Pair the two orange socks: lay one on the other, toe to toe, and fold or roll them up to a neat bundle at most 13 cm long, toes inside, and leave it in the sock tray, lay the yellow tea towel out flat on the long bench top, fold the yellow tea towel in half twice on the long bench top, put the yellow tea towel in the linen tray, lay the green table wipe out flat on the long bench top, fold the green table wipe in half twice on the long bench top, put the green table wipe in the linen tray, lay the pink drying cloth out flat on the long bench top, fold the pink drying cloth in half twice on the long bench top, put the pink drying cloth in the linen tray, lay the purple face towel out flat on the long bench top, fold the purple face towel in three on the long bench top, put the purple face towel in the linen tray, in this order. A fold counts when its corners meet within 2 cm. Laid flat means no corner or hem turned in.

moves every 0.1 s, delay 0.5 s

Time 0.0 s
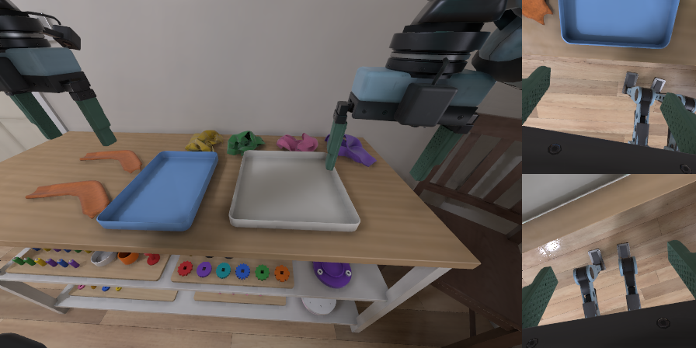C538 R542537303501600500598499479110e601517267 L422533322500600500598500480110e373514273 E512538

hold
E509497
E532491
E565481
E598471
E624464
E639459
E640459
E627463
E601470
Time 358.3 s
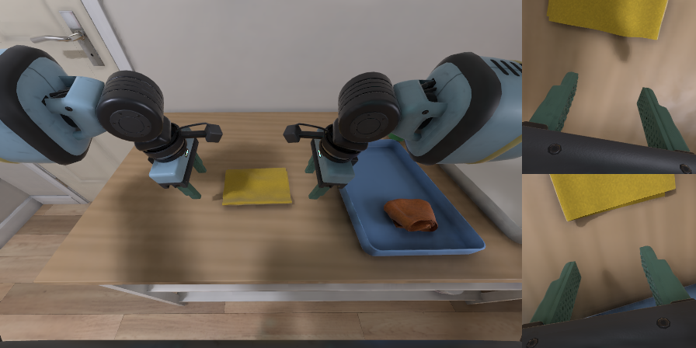C549 R533581320490599512501488599060e608526284 L463581320510599512500512401060e389521280 E500549

hold
R497501496500499500500 L505501494500499501500
R494503492500499499492 L510503488500499502492
R491505488500499498500 L515505484500499502500
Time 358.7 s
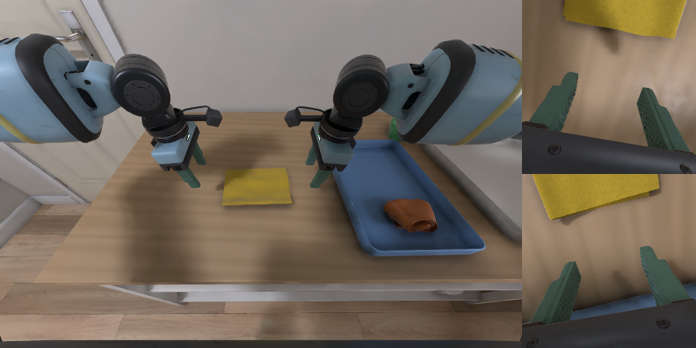C549 R534580323490599507501493600060e607526285 L463580323510599507500507400060e390521281 E500549

R488507486499498497494 L518506483500498502489
R485508485499498497500 L520508483499497502500
R482510485500498498500 L521511485499498503500
R480513487500499499500 L522513486e518499510
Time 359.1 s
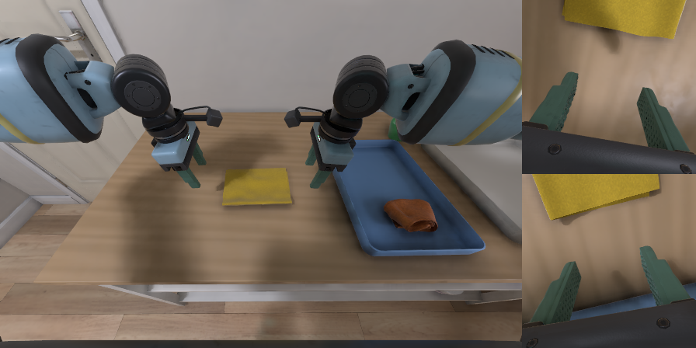C549 R533581322490599507500493600059e607526285 L464581322510599507501507400060e391521282 E500549

R480514488e483500508 L522513488
R484510491 L516510492500499500500
R489504495 L510506496
R495505496 L505505498
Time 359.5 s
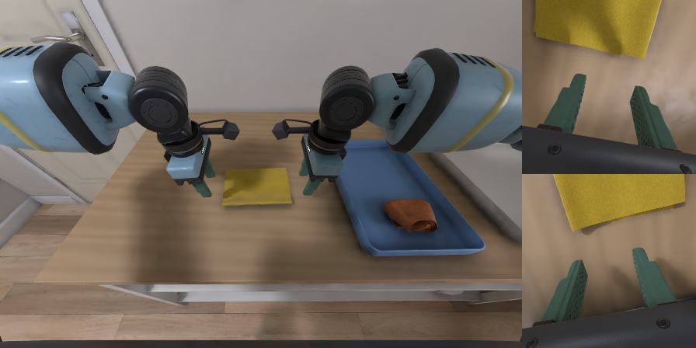C549 R526584315494600507497493600046e602526288 L473585314505600507504506400045e398521286 E500549

R499501499500500500500 L502501500
R500500500
hold
R500501500 L501501500
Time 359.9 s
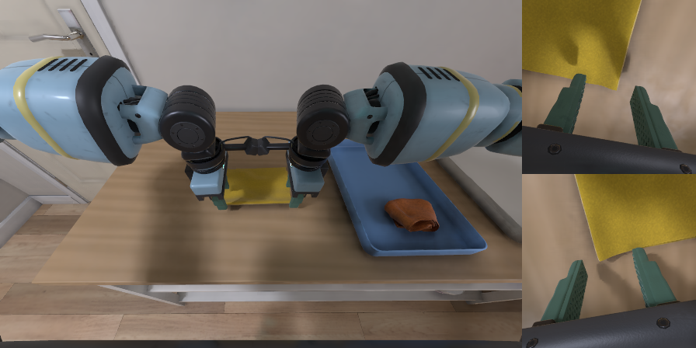C549 R520588311494600507497493600046e596526291 L480588310504600507505507400045e404520289 E500549

R497507499 L503507499
R495514498 L505514498
R496514498 L504514499
R499510499 L502510500
R500505499 L500505500
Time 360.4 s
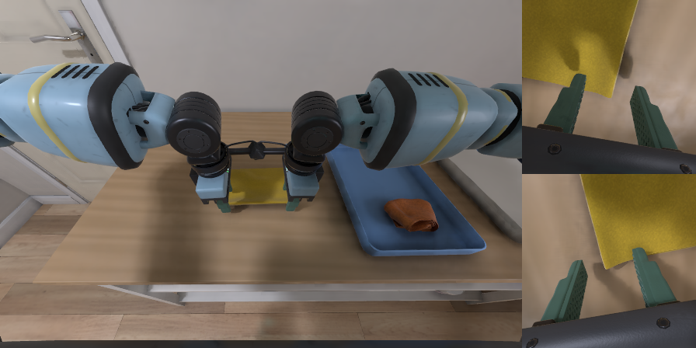C549 R519589311494600506497493600046e596527291 L481589310505600507505507400045e404520289 E500549

R500502500500500500494 L500502500500500500495
R500502502 L500501501
R501501504501500500493 L500501502500500500488
R501501505502500500500 L500501503501500500500
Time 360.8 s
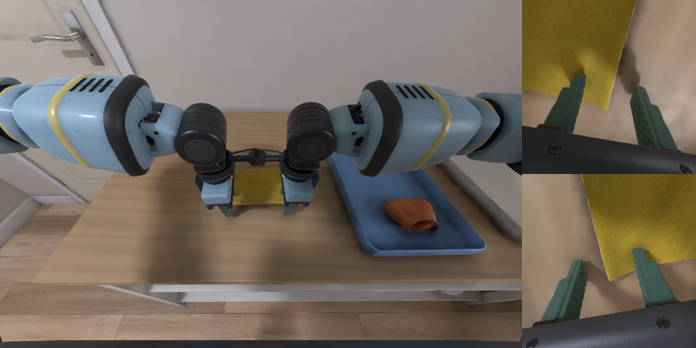C549 R517594310494600506497493600046e595529292 L483594309504600507504507400045e406523290 E500549

R501501504502500500494 L500501503501500500494
R501501505 L500502504502500500500
R500501504502500500494 L500502504502500500494
R500501504502500500500 L499501504502500500500
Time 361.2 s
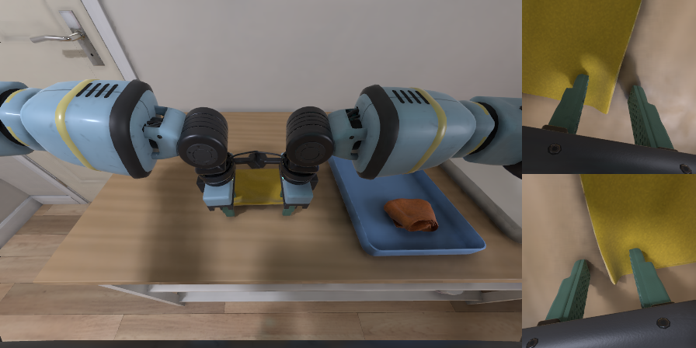C549 R517594311494600507497493600034e594530292 L482594310504600507505507400034e406523291 E500549

R500501504503500500494 L499501504502500500494
R500501505503500500500 L500502504503500500500
R500501504503500500493 L500502504503500500494
R499501505504500500500 L500501504503500500500
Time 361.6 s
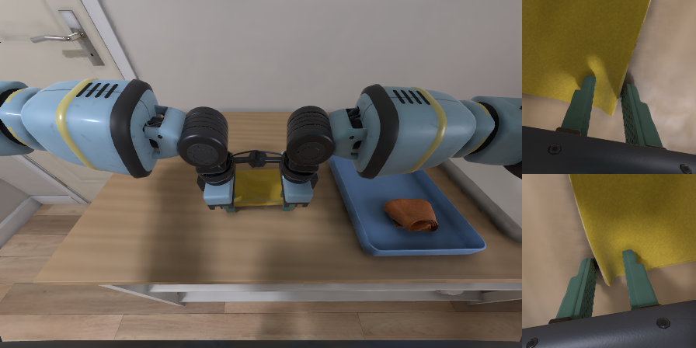C549 R518594312494599509497491600022e595530292 L483594311504599510505510401022e406523291 E500549

R499501504505500500496 L499501504504500500495
R499501504505500500500 L499501504505500500500
R499501504505500500500 L499501504505500500500
hold
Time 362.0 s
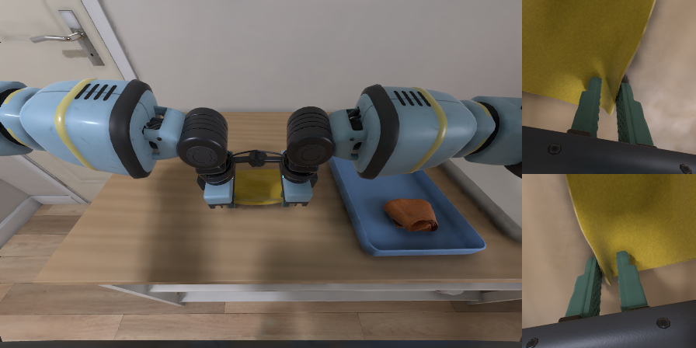C549 R518594314494599513497487599011e595529292 L483594313504599514505514401012e406523291 E500549

R500501502
hold
hold
hold
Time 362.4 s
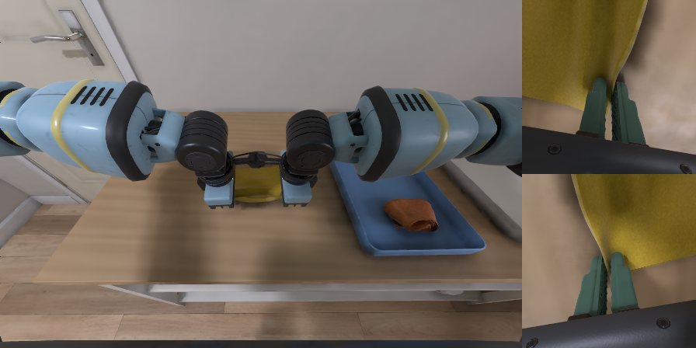C549 R517594315495598520496480598006e594529292 L482594314504598521505521402007e406522290 E500549

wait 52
R500494502 L500494501499500500500
R499487503499500500500 L500487502498500500500
R499479504497500500500 L500479504498500500500
R500475505497500500500 L500475505497500500500
R501473508497500501500e499486498 L500473508496501500500e501487497
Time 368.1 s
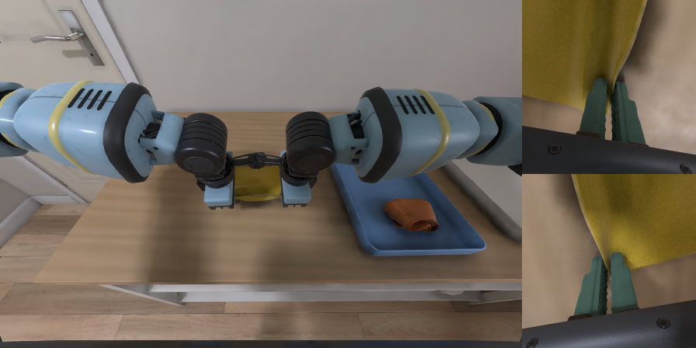C549 R517594315494598521497479598006e595529292 L482594314505598521505521402007e406522290 E500549

R501474511496501501500 L500474510496501500500
R500475513496501501500 L499475512497501499500
R499476513496501500500 L499476514496501499500
R499476513496501500500 L499476515496501499500
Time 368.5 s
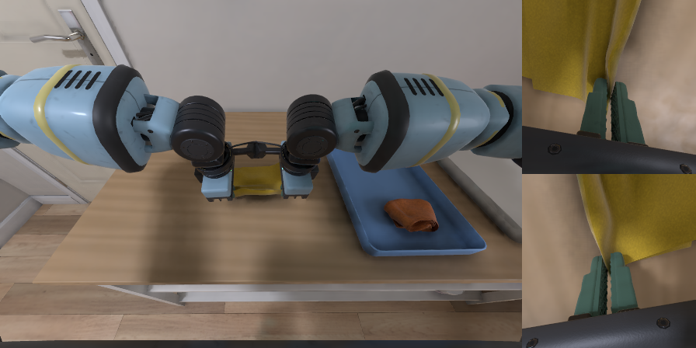C549 R517584317494598517497482598006e594525291 L482585316505598517504517402007e405519289 E500549

R500475512496500500500 L500476514496501499500
R501475510496500501500 L500476512497501500500e508490500
R501474508497501501500 L501474510497501500500
R501473506497501500500e493486498 L501473509497501500500
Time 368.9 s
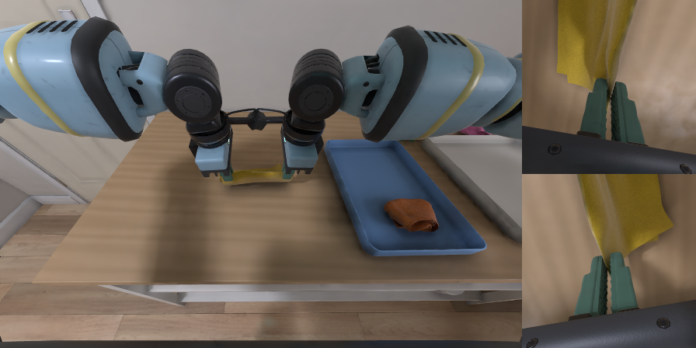C549 R517575322494599512498488599006e593521291 L482575321506599512503512401007e406515288 E500549

R501473506497501499500 L502473507497501500500
R502473506497501500500 L503473506497500500500e512489500
R503473505497501500500 L503474505497500500500
R503480503 L503480503498501500500
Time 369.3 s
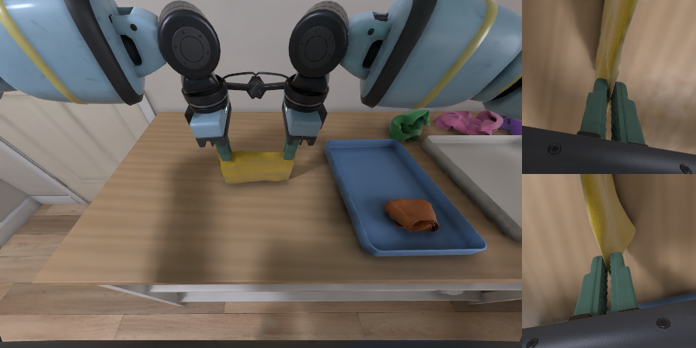C549 R518564326492600506499493600006e590517291 L482564326507600507502507400007e409512288 E500549

R501487502499500500500 L501487502
R501494502499500500500 L501493501499500500500
R501498501
hold
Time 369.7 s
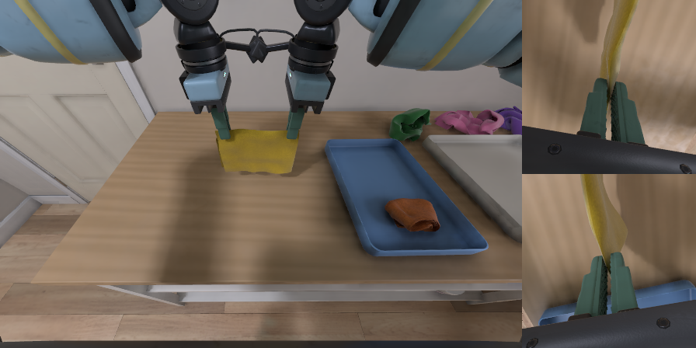C549 R518551329493600502500498600006e587511290 L483552329507600502501502400007e414507288 E500549

hold
hold
hold
hold
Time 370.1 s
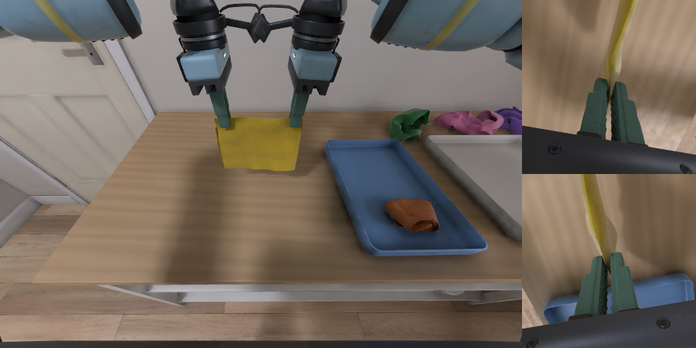C549 R519548329493600500500500600006e586510290 L484548329507600500500500400007e416506288 E500549

hold
hold
hold
hold
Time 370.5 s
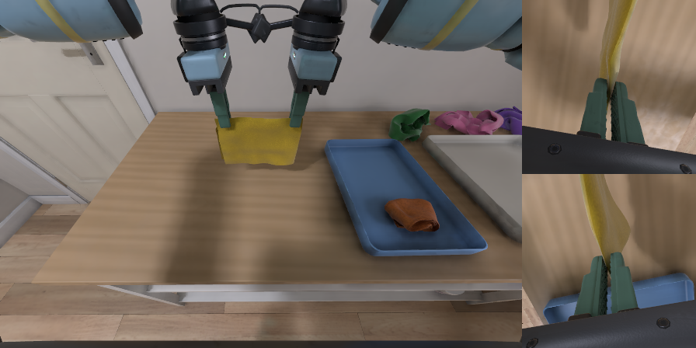C549 R519548329493600500500500600006e586510290 L484548329507600500500500400007e416506289 E500549

hold
hold
hold
hold
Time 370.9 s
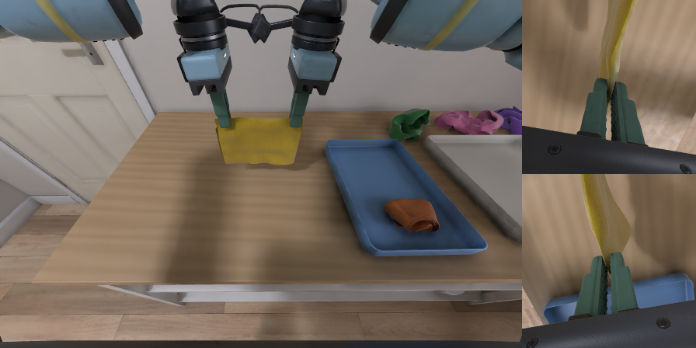C549 R519548329493600501500500600006e586510290 L484548329507600500500500400007e416506289 E500549

hold
hold
hold
hold
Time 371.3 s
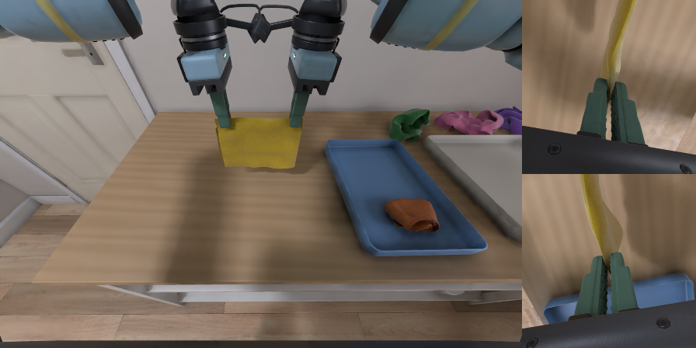C549 R519548329493600501500500600006e586510290 L484548329507600500500500400007e416506288 E500549

hold
hold
hold
hold
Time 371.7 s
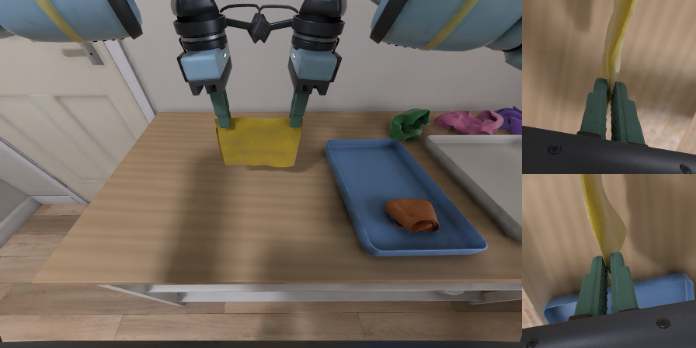C549 R519548329493600500500500600006e586510290 L484548329507600500500500400007e416506288 E500549

hold
hold
hold
hold
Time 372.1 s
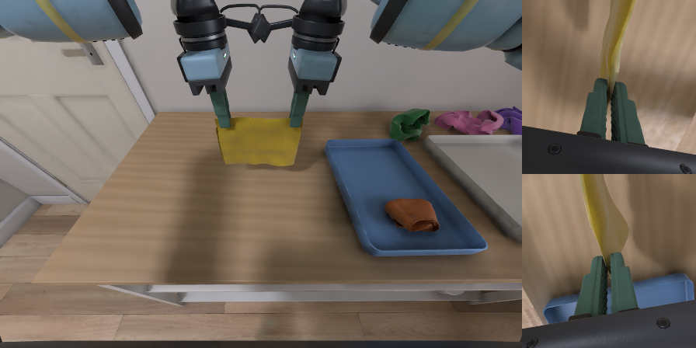C549 R519548329493600500500500600006e586510290 L484548329507600500500500400007e416506288 E500549

B500499500
B500497500
L500500500 B500494500
B500491500
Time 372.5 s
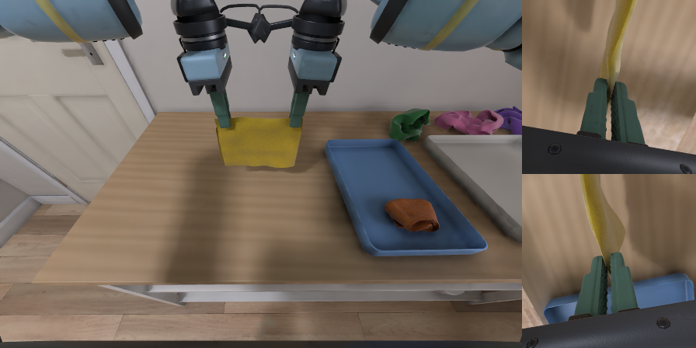C549 R519548329493600500500500600006e586510290 L484548329507600500500500400007e416506288 E500549

B499489500
B499487500
B499484500
B500482500
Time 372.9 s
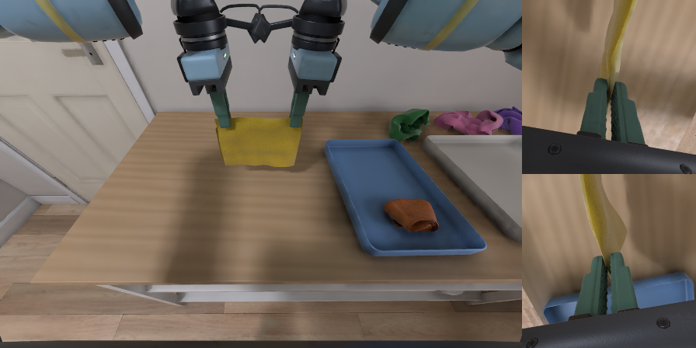C549 R519548329493600500501500600006e586510290 L484548329507600500500500400007e416506289 E500549

B500480499
R500500500 B499478499
B499476500
B499474500
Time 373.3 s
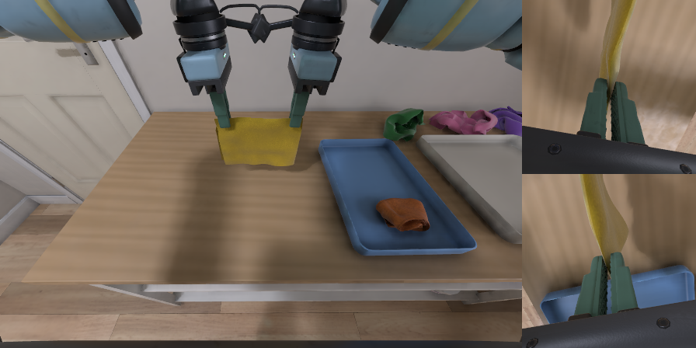C549 R519548329493600501500500600006e586510290 L484548329507600500500500400007e416506289 E500549

B499473500
B499471500
B499469499
B498467499
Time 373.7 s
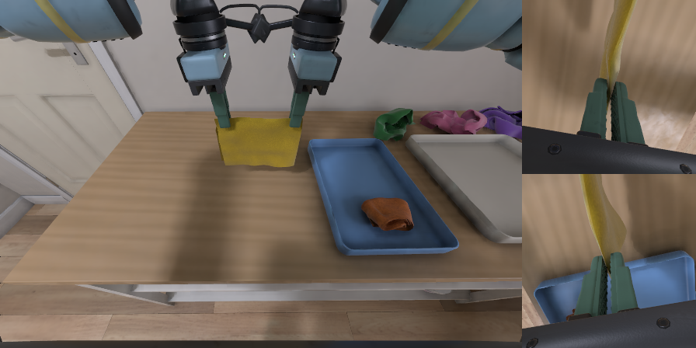C549 R519548329493600500501500600006e586510290 L484548329507600500500500400007e416506289 E500549

B498466500
B499465500
B499464499
B499463499
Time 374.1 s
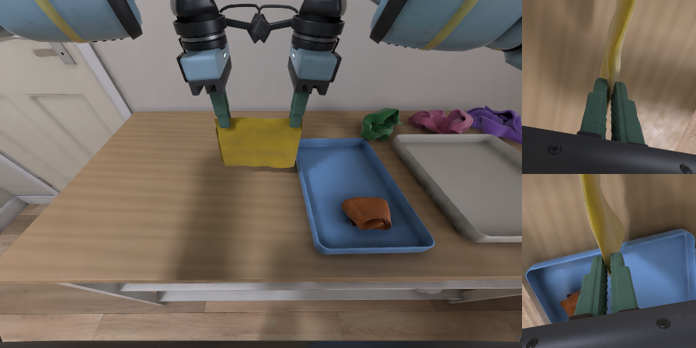C549 R519548329493600501500500600006e586510290 L484548329507600500500500400007e416506289 E500549

B498462500
B498461500
B498460500
B499460499
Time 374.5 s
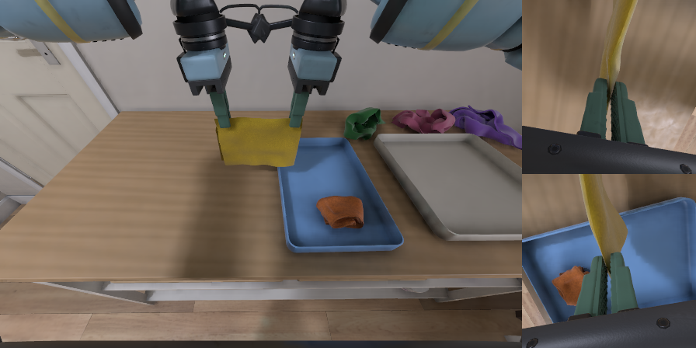C549 R519548329493600500500500600006e584510290 L484548329507600500500500400007e413506288 E500549

B499460499
B499460499
B498459500
B498459500
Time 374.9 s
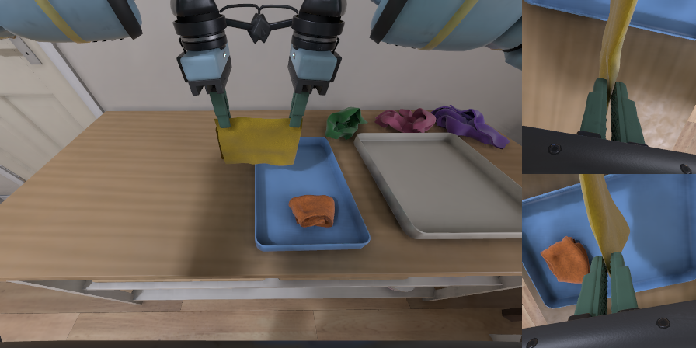C549 R519548329493600501500500600006e583510290 L484548329507600500500500400007e413506289 E500549

B498460500
B499461499
B499461499
B499461499
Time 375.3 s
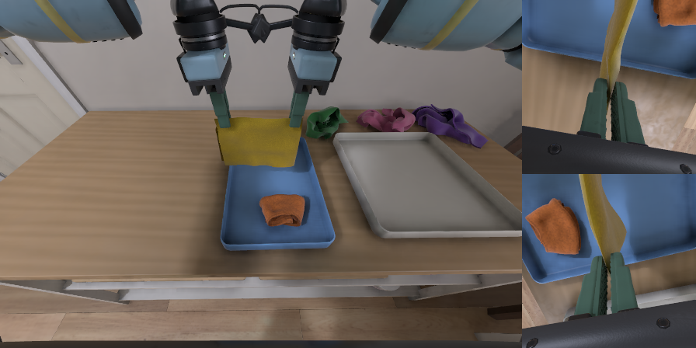C549 R519548329493600500500500600006e583510290 L484548329507600500500500400007e413506289 E500549

B498462500
B498464500
B499465500
B499466499
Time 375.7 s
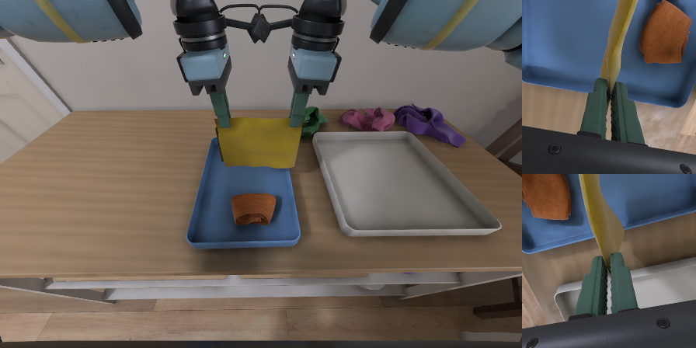C549 R519548329493600500500500600006e586510290 L484548329507600500500500400007e416506288 E500549

B499467499
B499469500
B499470500
B498472500
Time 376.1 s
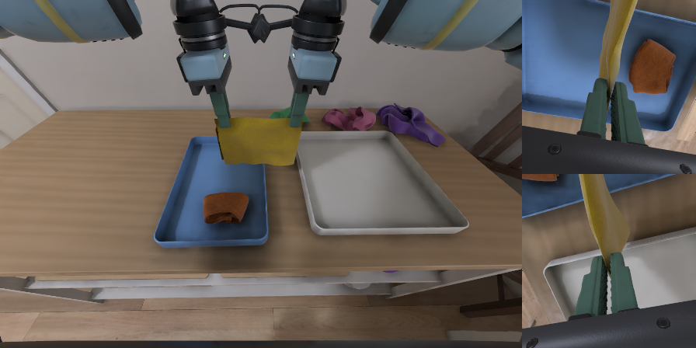C549 R519548329493600501500499600006e586510290 L484548329507600500500500400007e416506289 E500549

B499474499
B499476500
B499477500
B499479500
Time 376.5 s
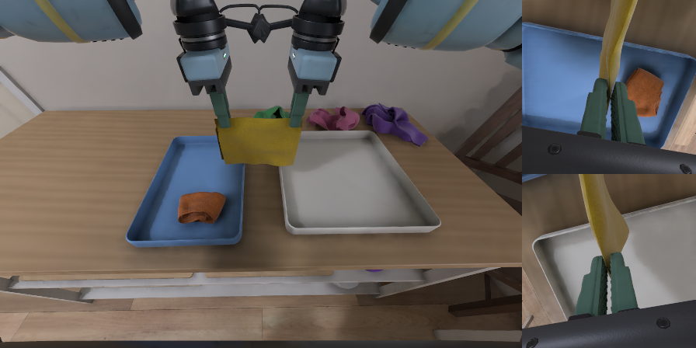C549 R519548329493600501500500600006e586510290 L484548329507600500500500400007e415506289 E500549

B499482499
B500485500
B500487500
B500489500
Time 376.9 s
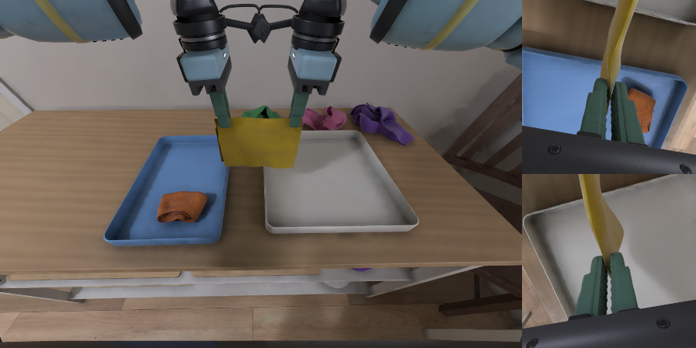C549 R519548329493600500500500600006e586510290 L484548329507600500500500400007e415506288 E500549

B499491500
B499493500
B500495500
hold
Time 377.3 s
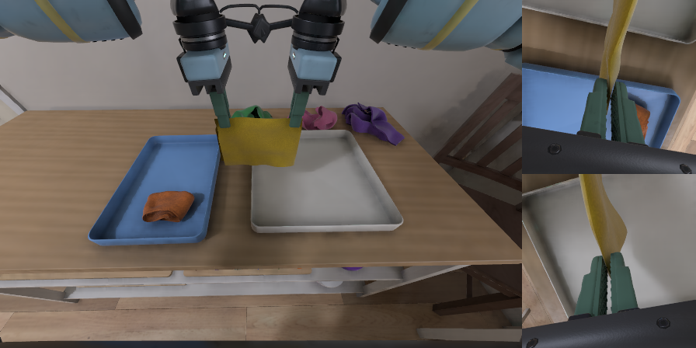C549 R519548329493600500500500600006e586510290 L484548329507600500500500400007e415506288 E500549

hold
hold
hold
hold
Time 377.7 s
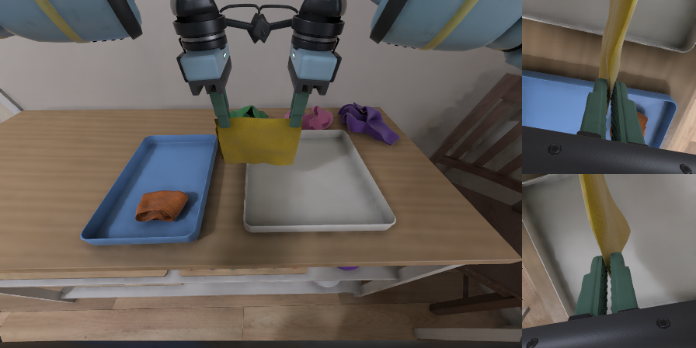C549 R519548329493600501500499600006e586510290 L484548329507600500500500400007e415506289 E500549

hold
hold
hold
hold
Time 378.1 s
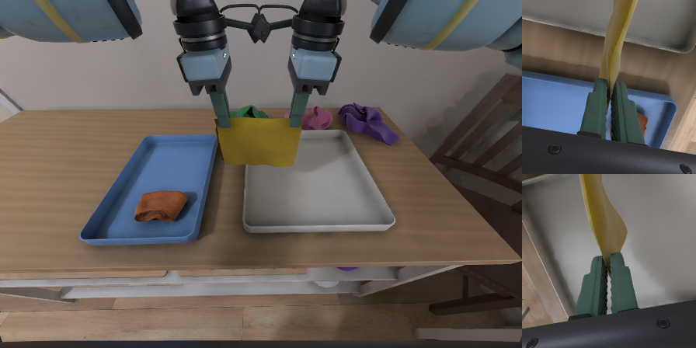C549 R519548329493600501500500600006e586510290 L484548329507600500500500400007e416506289 E500549

hold
hold
hold
hold
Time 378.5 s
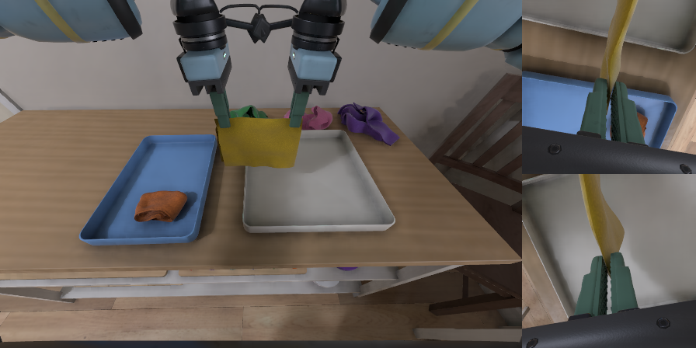C549 R519548329493600501500500600006e586510290 L484548329507600500500500400007e415506289 E500549

hold
hold
hold
hold
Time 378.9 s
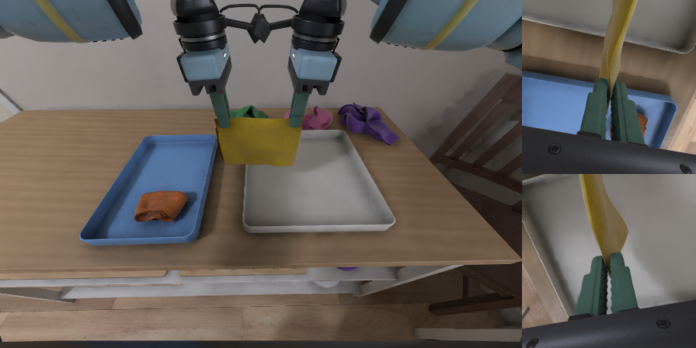C549 R519548329493600500500500600006e586510290 L484548329507600500500500400007e415506288 E500549

hold
hold
hold
hold
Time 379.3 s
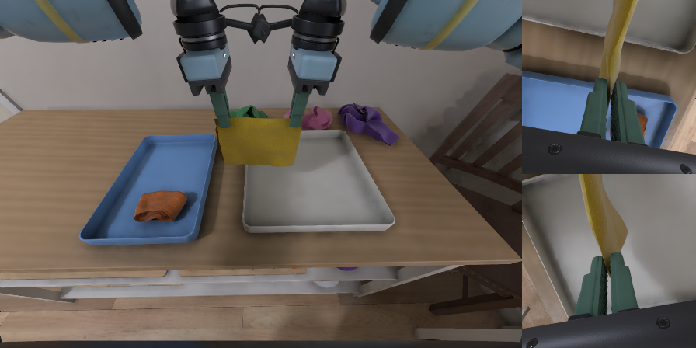C549 R519548329493600500500500600006e586510290 L484548329507600500500500400007e415506288 E500549

R504500505503500500500 L504500505503500500500
R509500510506500500500 L508499510506500500500
R514499516508500500500 L511499515508500500500
R515499519509499500500 L513500519510499500500
R515500520511499500500 L514500521511499500500
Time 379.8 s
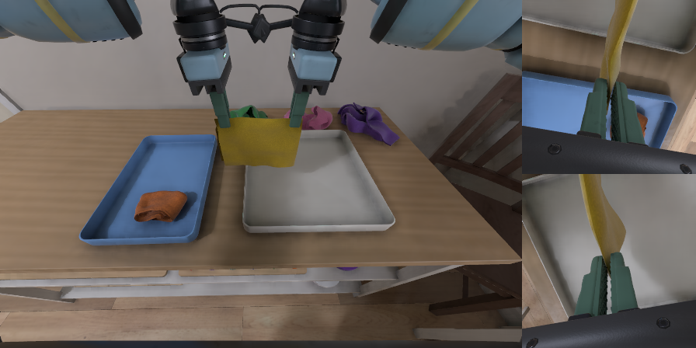C549 R519548329493600500500500600006e586510290 L484548329507600500500500400007e415506288 E500549

R515501520511500500500 L514499521511500500500
R515500521512500500500 L514499520512500501500
R514500521512499500500 L513501520512500501500e512496500
R514502521511500500500e512501495 L512503521511500500500
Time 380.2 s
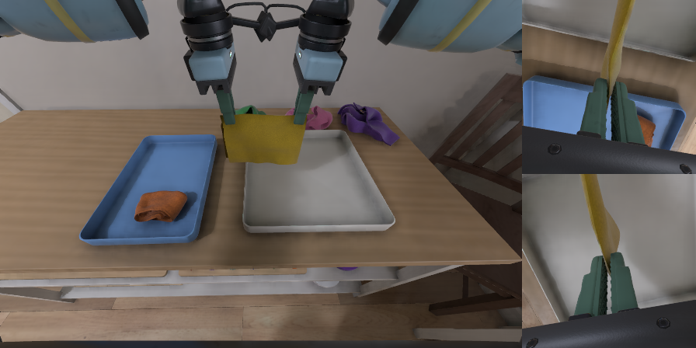C549 R524548335493599511500489599006e590510289 L488548335507599512501512401007e419506289 E500549

R513504521510500500500 L511504522511500500500
R512505522510500500500 L511506522510500500500
R511509521510500500500 L511509519510500500500
R509511519512500500500 L509512518512500500500
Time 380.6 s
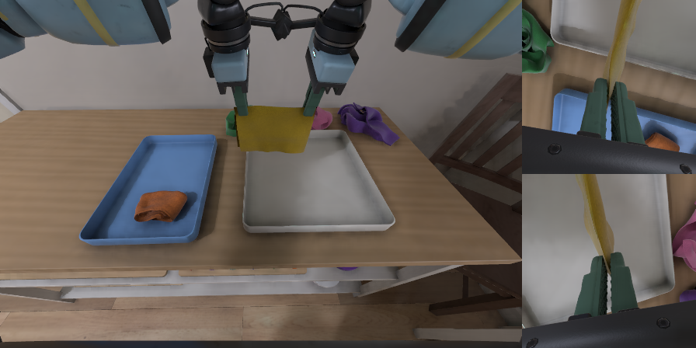C549 R529548343493596526499474596006e595512287 L493548343506596526501526403007e425505290 E500549

R507514515512500500500 L507514516512500500500
R504517508508500500500 L504518508508500500500
R501520500504500500500e507506498 L502521501
R499521493 L500522495
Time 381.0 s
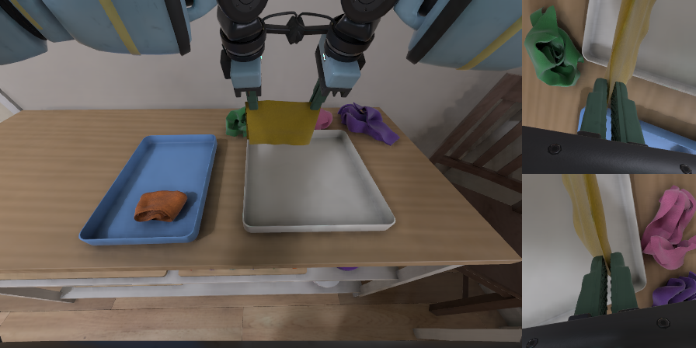C549 R535550352493591540499459591006e599514286 L498550352506591540501540409006e429506291 E500549

R499518489 L499519491501500499500e494503501
R499515484 L499515485
R499510481 L499510480
R500509478 L500509477
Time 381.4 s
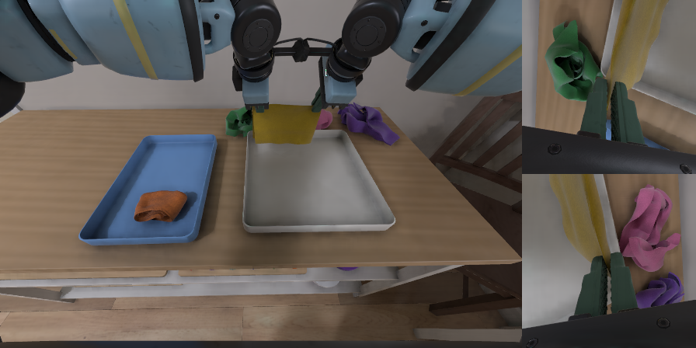C549 R537557357493585553499447585006e603518285 L501557357506585553501553415006e429509292 E500549

R501507478 L500507478
R500508478 L500507479
R500509479 L501508480e499496498
R500510479 L502510480
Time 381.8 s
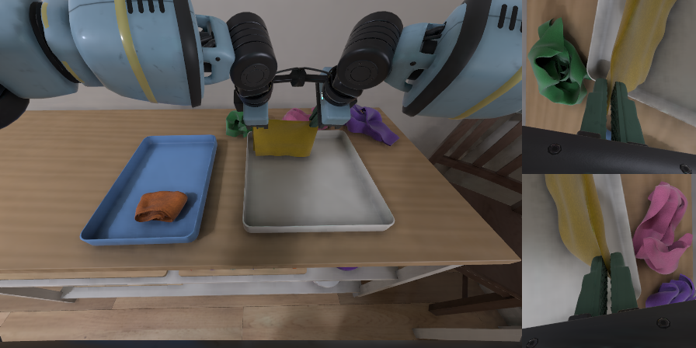C549 R537565351493584553499446584006e607520284 L501566351507584554501554416006e426511293 E500549

R501511479 L502511480
R501511480 L500510480
R501512481e506501496 L499512479
R501513481 L499513480
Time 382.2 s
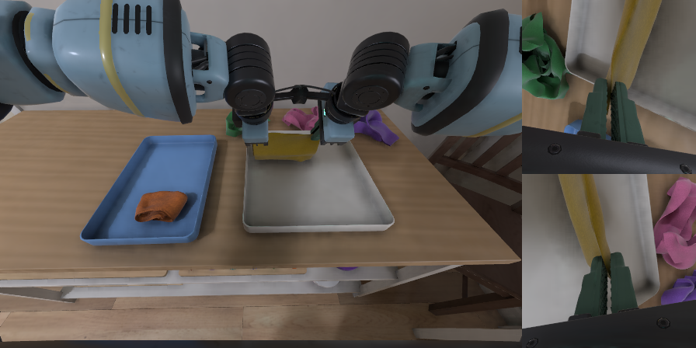C549 R537568343493584553499446584006e610522282 L501568343507584554501554416006e424509292 E500549

R500513481 L500514481
R500514481 L501515481
R500513482 L501514481
R500513482 L501514481
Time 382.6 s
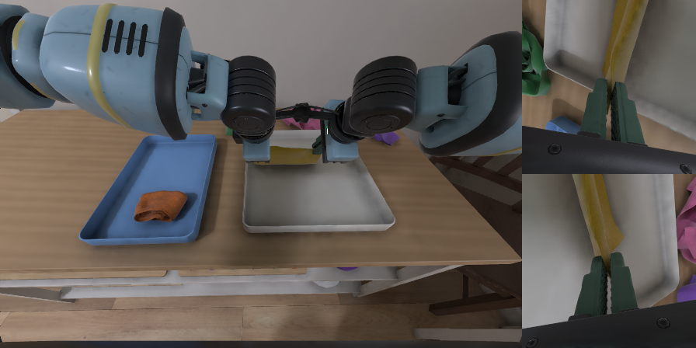C549 R537572334493584553499446584006e613523280 L501573334507584554501554416006e423509292 E500549

R500514481 L501513481e505501501
R500514481 L500513481
R500514481e503504499 L500512481
R499514481 L500512481
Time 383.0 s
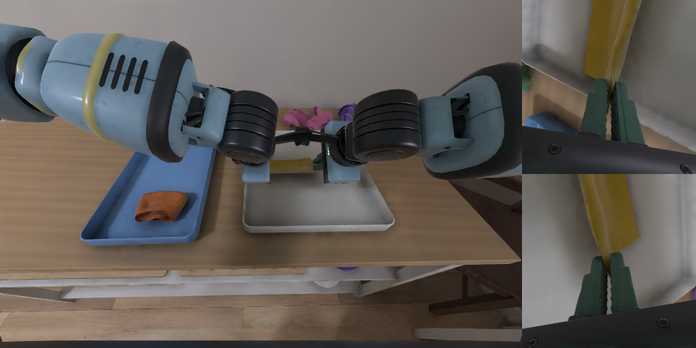C549 R537578326493584553499446584006e615525279 L501579326507584553501553416006e423511292 E500549

R499513482 L500512481
R500510486 L499511485
R500506491 L499506491
L500503496
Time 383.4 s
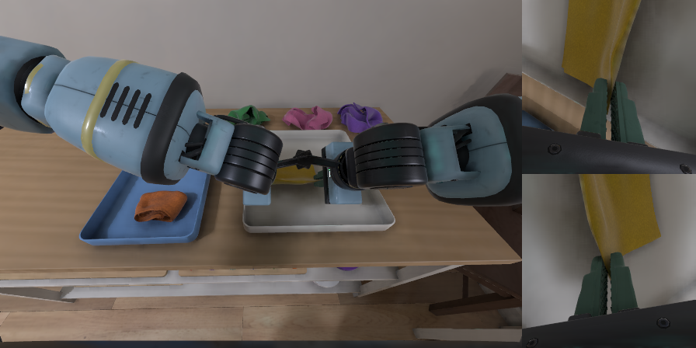C549 R537585317493584553499446584006e616528279 L501586317507584553501553416006e425512293 E500549

hold
L500500500
hold
R500500499500500500510 L500500500500500500509
